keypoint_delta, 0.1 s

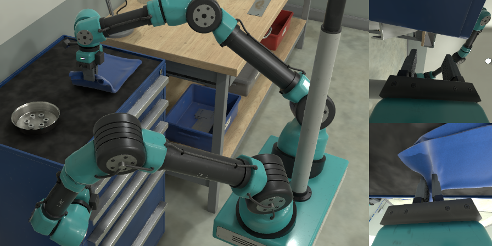R -297 1010 1587, -2 100 -9, 34 9 94, 10. L -257 1117 1175, 11 -1 99, 0 -100 -1, 56. Camera 1201, 1 60 80, 100 -2 0

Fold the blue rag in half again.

R516477548492490468487497459 L500500500
